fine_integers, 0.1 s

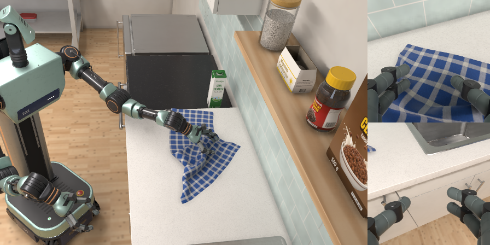R 734 -256 1012, 74 34 -57, 42 -91 0, 50, tips 0 -34 146, 12 33 147, -12 33 147. L 847 399 959, 70 46 -55, 46 -87 -16, 56, tips 0 39 143, 12 -34 149, -12 -34 149. Camera 1348 -702 2194, -38 62 -68, 80 59 9
73394,-25601,101244,-25643,-5667,-13334,5012,0,-3423,14574,1152,3300,14669,-1152,3299,14669,84742,39949,95917,-24344,-4896,-12446,5612,0,3896,14322,1152,-3431,14852,-1152,-3422,14884

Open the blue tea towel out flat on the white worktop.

73401,-25571,101242,-25638,-5664,-13336,5022,0,-3422,14579,1152,3327,14673,-1152,3326,14673,84730,39712,94786,-24384,-5034,-12354,5584,0,3732,14424,1151,-3545,14754,-1152,-3548,14753
